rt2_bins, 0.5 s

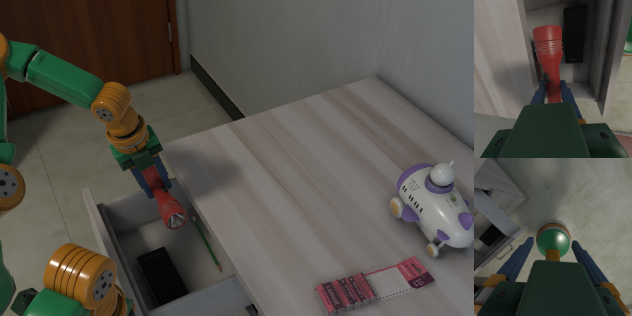R 327 37 254, 0 0 -100, 0 -100 0, 80. L 202 427 187, 17 17 -97, -69 -69 -24, 28. Camera 560 -192 902, -22 70 -67, 95 30 0

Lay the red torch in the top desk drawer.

0 128 128 128 128 128 128 0 127 128 82 128 128 128 255
